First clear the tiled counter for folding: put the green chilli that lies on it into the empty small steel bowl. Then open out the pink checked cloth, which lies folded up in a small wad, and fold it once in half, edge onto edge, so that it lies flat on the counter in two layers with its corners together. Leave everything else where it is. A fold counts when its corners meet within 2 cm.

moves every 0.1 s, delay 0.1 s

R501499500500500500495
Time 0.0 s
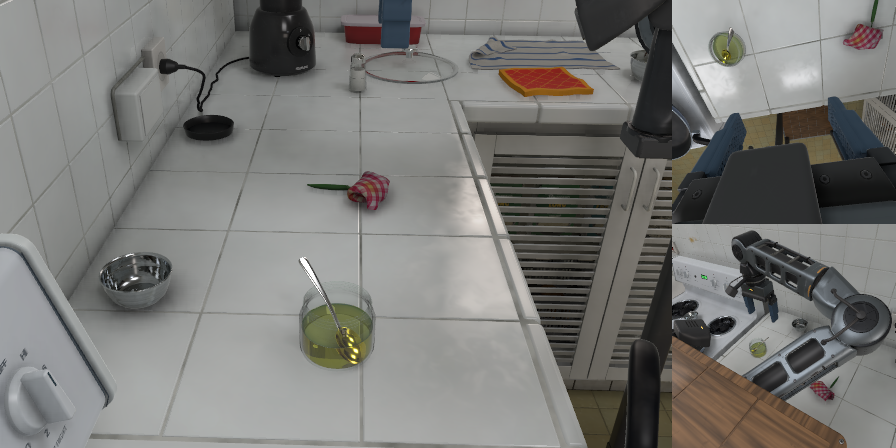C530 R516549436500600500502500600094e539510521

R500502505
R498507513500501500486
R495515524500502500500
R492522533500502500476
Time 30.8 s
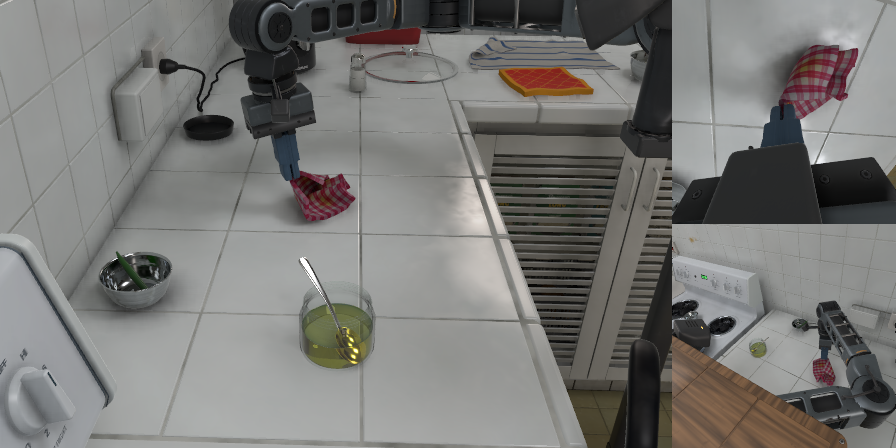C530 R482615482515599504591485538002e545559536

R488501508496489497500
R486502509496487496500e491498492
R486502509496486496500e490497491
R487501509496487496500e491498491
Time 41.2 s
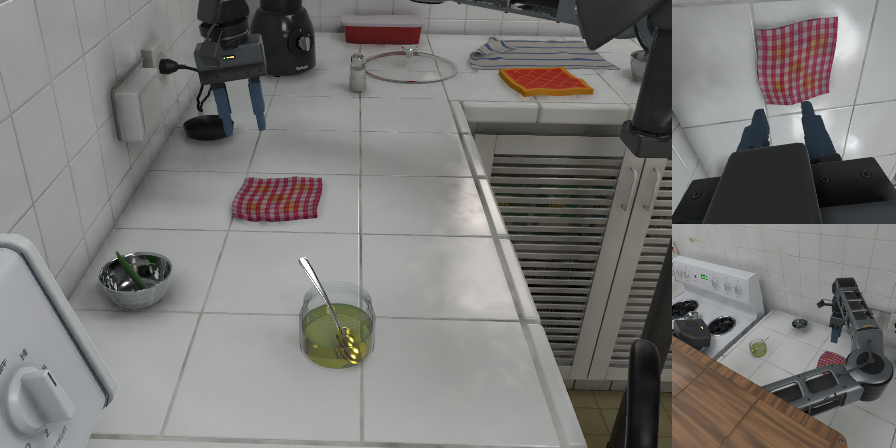C530 R469594486510599501599490509047e542540533

R518461496500503507514e516481513
R514473497500502505500e512488509
R509483498499501503500e507492505
R504492499
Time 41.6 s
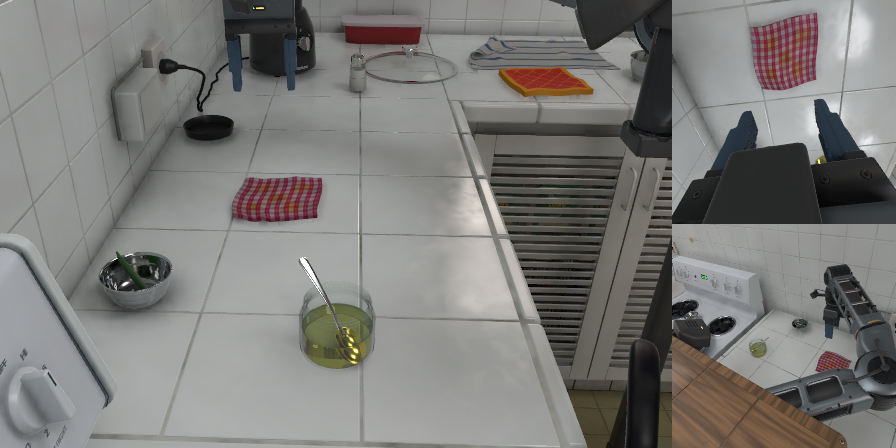C530 R475579484500600500600500505066e547534538

hold
hold
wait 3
R501498499
R501498498
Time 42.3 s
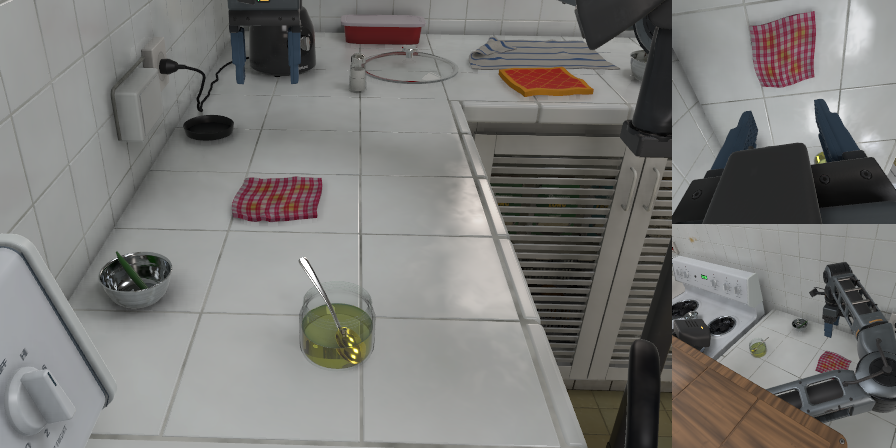C530 R476579484500600500600500505066e548534538

hold
hold
hold
R498507501501501500496
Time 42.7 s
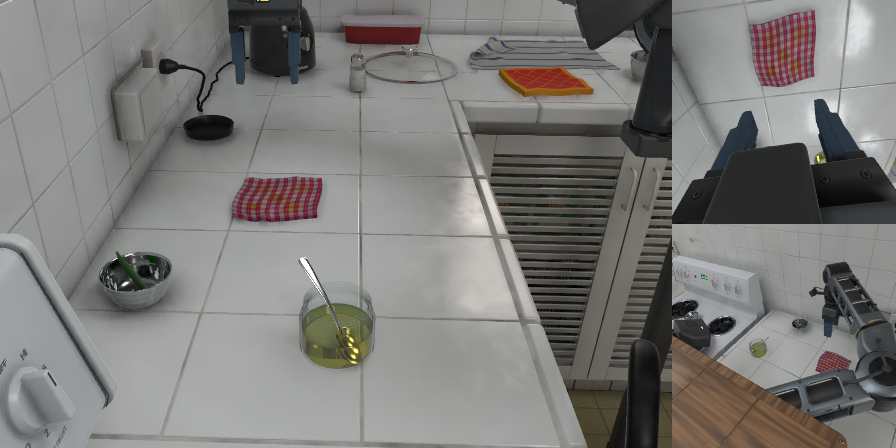C530 R476579484500600500600500505066e547534538

R495516503501502499487
R492527504500502498500
R489536505499503498477
R487541505500504498500e493522495
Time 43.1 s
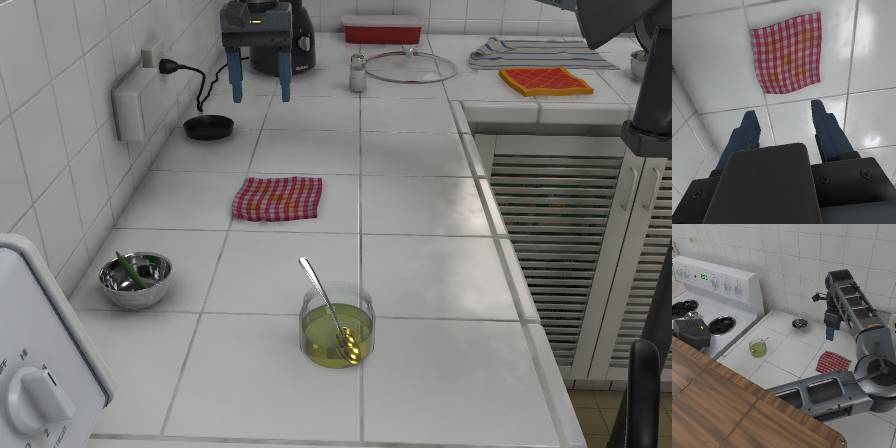C530 R472590486503600500600497501050e545541537

R487543506500504498483e491521493
R487543506500503498500e490523491
R487543506500503498491e490523490
R488541506500503498500
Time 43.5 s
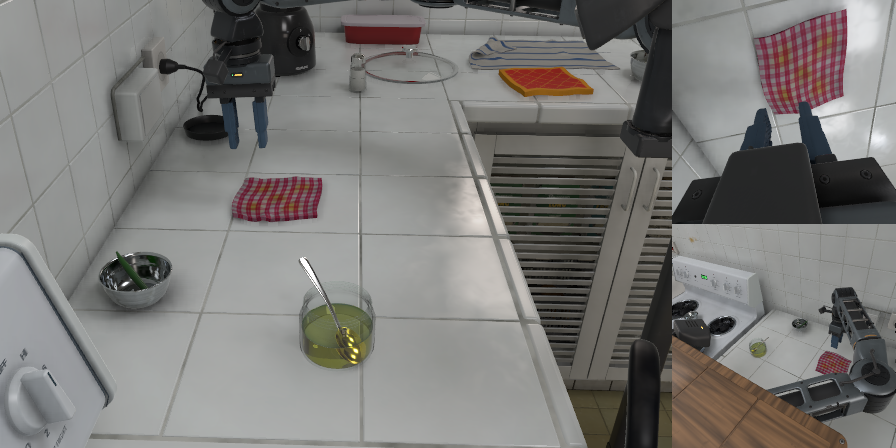C530 R465610488507600499600493496025e541551533

R490539505500503498500
R493533503
R496527502501501500500
R499521500
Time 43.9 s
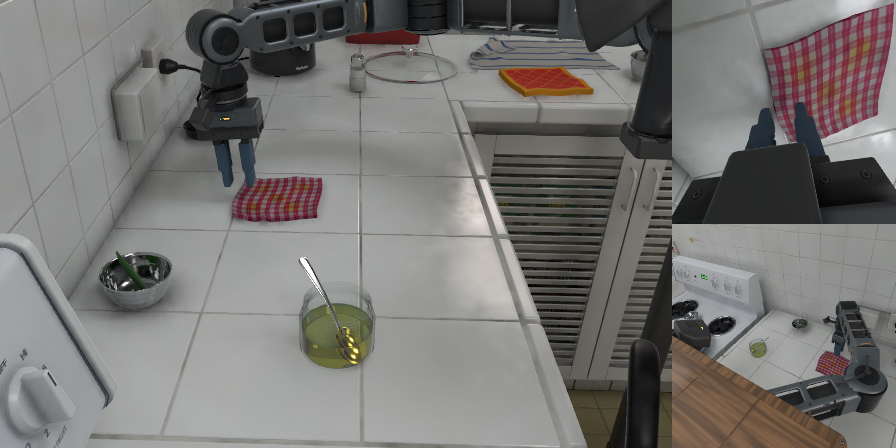C530 R462626490509600499599491493025e538560529

R501515500e501506499
R501506500
hold
hold
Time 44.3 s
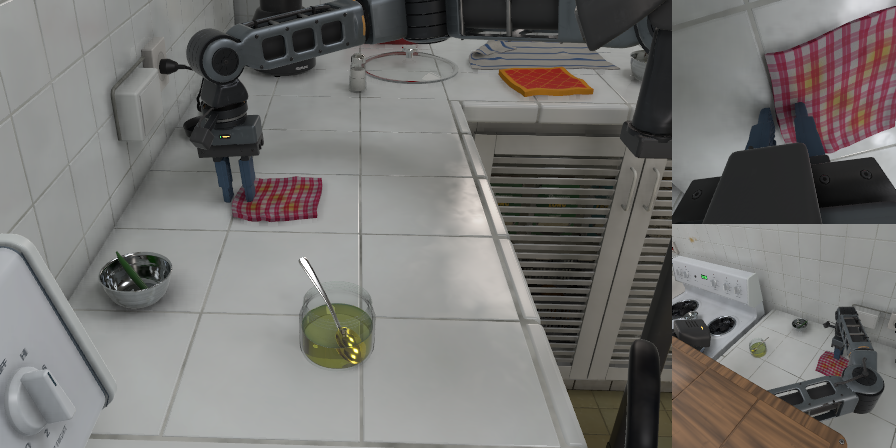C530 R462630490509600500599491493025e538561529

R501499500500500500475
hold
hold
hold
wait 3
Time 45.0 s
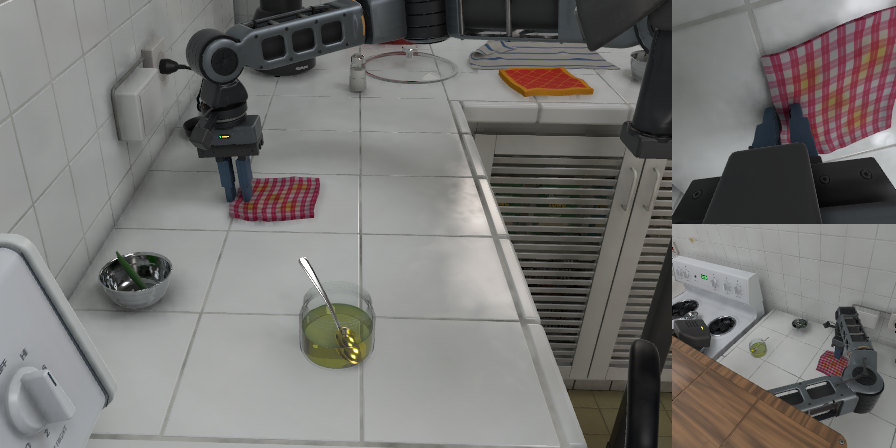C530 R462630490509600500599491493008e538561529

R501500499
R502499499500500501500
R505493500500500502500
R509486500500500504500
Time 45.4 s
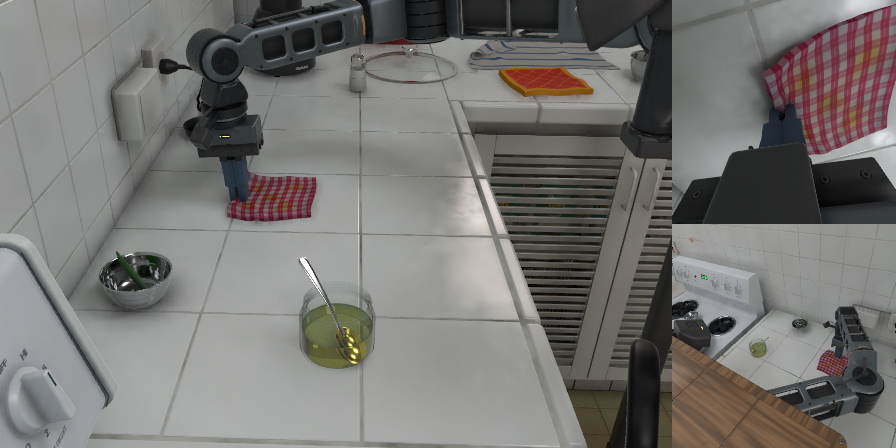C530 R462630490509600500599491493004e539561530

R513479500500499505500
R517476500500499505500
R521477500500499504500e518489518
R524480500500499502500e518488517
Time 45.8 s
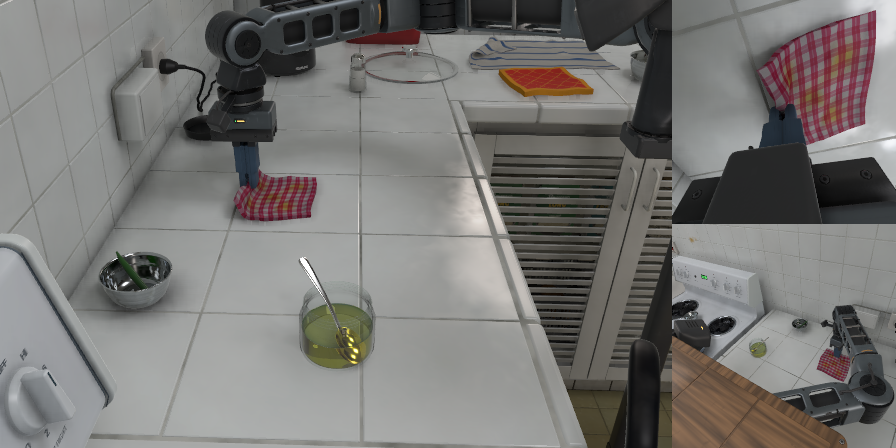C530 R468621490501600500600499494004e547557538

R522485500
R517490500500499500500
R509494500
hold
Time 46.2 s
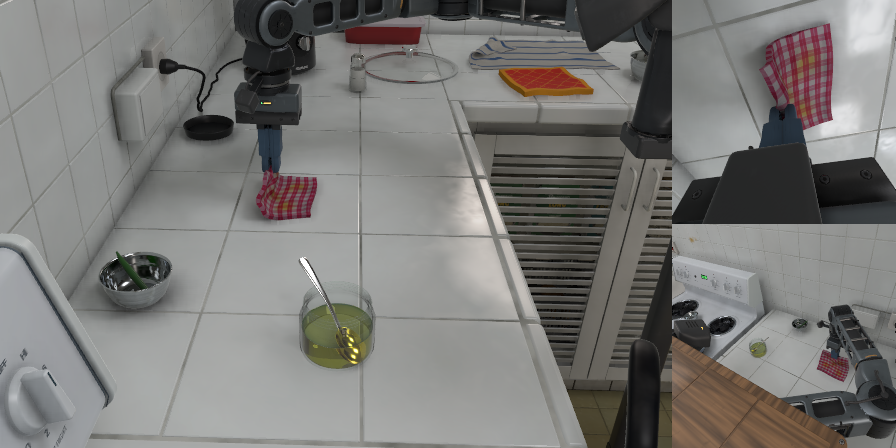C530 R476616491500600500600500495004e551555542

hold
hold
hold
R508502500500500505500
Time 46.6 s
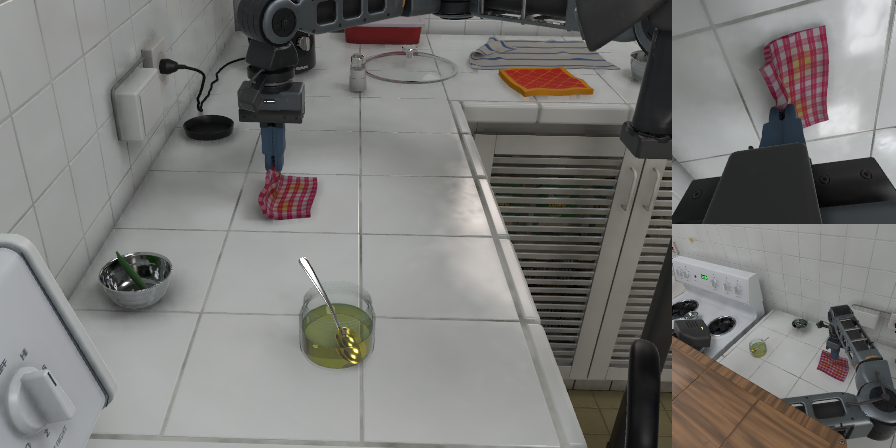C530 R476616491500600500600500495004e551555542

R515506500501500510500
R520509500501500513500
R521511500501500515500
R519513500501500515500e533516516
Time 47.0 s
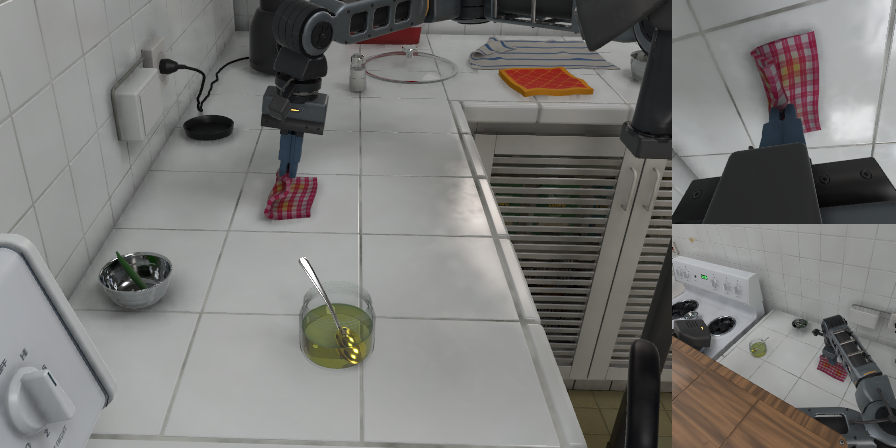C530 R484621491481598501598519495004e564560549

R516513500500500513500e529514512
R513512499500500512500
R510509499501500510500
R506505499
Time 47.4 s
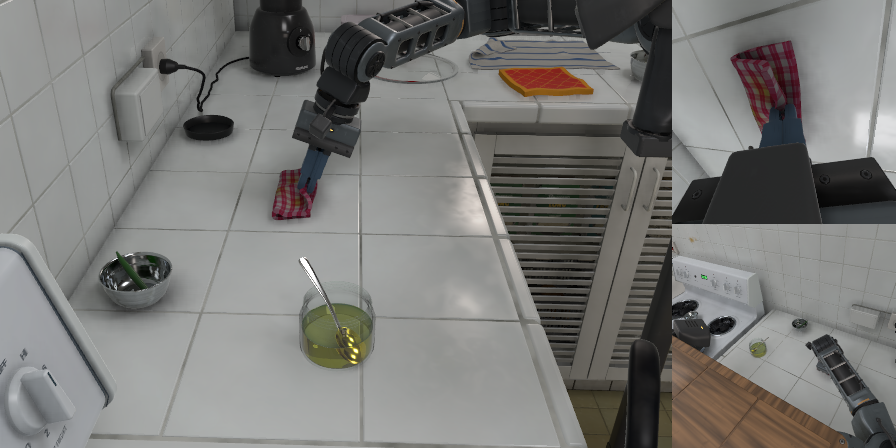C530 R489627491464593502593536496004e575566553

R502500500500500502500
hold
hold
hold
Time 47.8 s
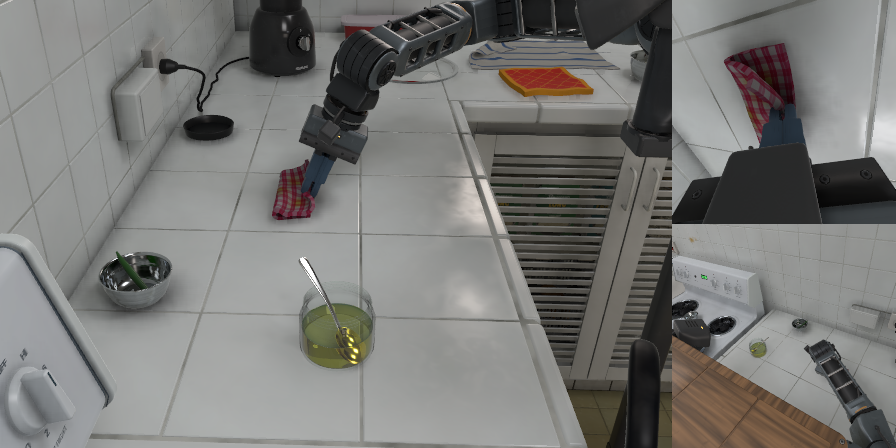C530 R490627491463593502593537495004e576567554

R501498499500500500515
hold
R501498500
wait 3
R501497499
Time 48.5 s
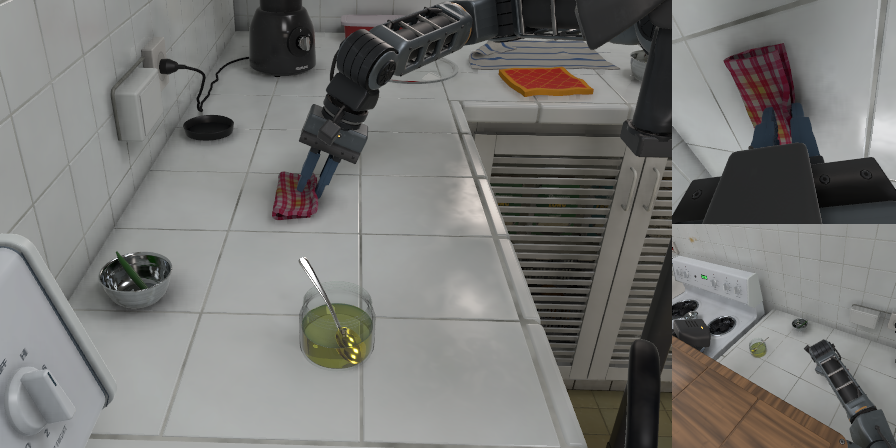C530 R490627491463593502593537496019e576567554

R503490499
R504480499500500500507
R504468499500500498500e495478502
R502459498500500495519e489467501
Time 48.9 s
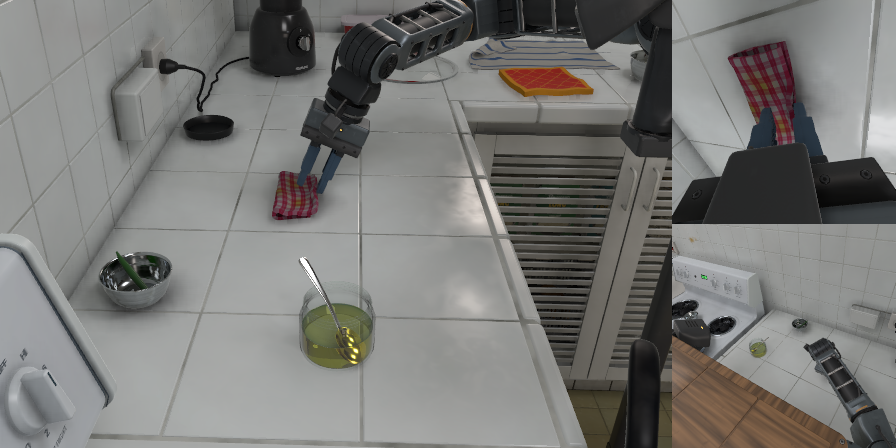C530 R491621491463593501593537495026e576562554

R497454496500500492500
R491453494500500489533
R488454493499500486500
R487454493499500486534
